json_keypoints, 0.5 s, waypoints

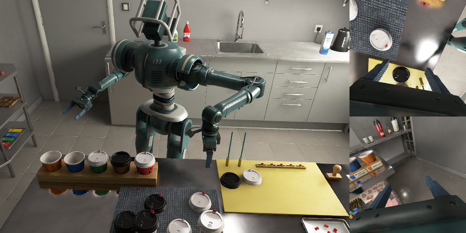R 368 -369 84, 93 0 -38, 0 -100 0, 89. L 324 471 146, 1 0 -100, -83 -56 0, 96. Base. Camera 1175 835 898, -72 -45 -52, -54 84 3
{"right": {"points": [257.1, -369.3, 128.9, 368.4, -314.8, 84.0, 368.3, -423.7, 83.7]}, "left": {"points": [323.7, 470.8, 265.9, 276.4, 438.5, 145.7, 372.6, 502.7, 146.2]}, "base": [0.0, 0.0, 0.000]}

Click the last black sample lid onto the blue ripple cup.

{"right": {"points": [257.3, -368.8, 128.9, 368.6, -314.1, 83.9, 368.4, -423.5, 83.6]}, "left": {"points": [270.8, 562.7, 246.5, 223.0, 531.2, 126.3, 319.2, 595.2, 126.8]}, "base": [-0.2, 0.2, 0.000]}
